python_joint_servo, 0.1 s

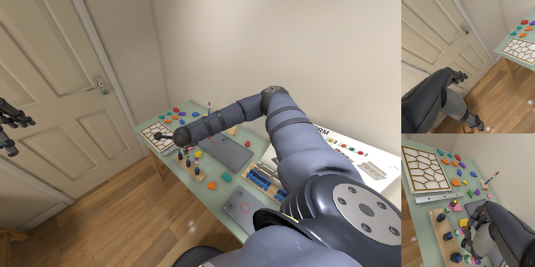R joints 91 42 -112 115 47 -86 119, 521 -204 148, 1 2 -100, 80 -60 -1, 2, tips 17 34 106, 18 58 108, 6 45 64, -10 42 58, -22 41 52. L joints 77 37 -35 106 55 -115 42, 548 217 438, 0 0 -100, -100 0 0, 96, tips 15 12 123, 21 -106 124, 4 -106 125, -13 -107 122, -28 -104 102. Torso joints 750. Base. Head -31 43. Camera 121 -42 666, 62 -37 -69, -51 -86 0
right.servo_j([1.590, 0.731, -1.948, 1.999, 0.828, -1.497, 2.071])
right.gripper.move(0.002)
right.move_thumb(0.017, 0.034, 0.106)
right.move_index(0.018, 0.058, 0.108)
right.move_middle(0.006, 0.045, 0.064)
right.move_ring(-0.010, 0.042, 0.058)
right.move_little(-0.022, 0.041, 0.052)
left.servo_j([1.340, 0.638, -0.616, 1.853, 0.959, -2.005, 0.740])
left.gripper.move(0.096)
left.move_thumb(0.015, 0.012, 0.123)
left.move_index(0.021, -0.106, 0.124)
left.move_middle(0.004, -0.106, 0.125)
left.move_ring(-0.013, -0.107, 0.122)
left.move_little(-0.028, -0.104, 0.102)
torso.move(0.750)
base.move(0.000, 0.000, 0.000)
head.move(-0.538, 0.759)

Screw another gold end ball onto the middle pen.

right.servo_j([1.530, 0.597, -1.855, 1.846, 1.015, -1.765, 2.404])
right.gripper.move(0.001)
right.move_thumb(0.017, 0.036, 0.105)
right.move_index(0.019, 0.054, 0.106)
right.move_little(-0.021, 0.041, 0.053)
left.servo_j([1.346, 0.635, -0.615, 1.848, 0.960, -2.008, 0.739])
torso.move(0.748)
head.move(-0.535, 0.760)
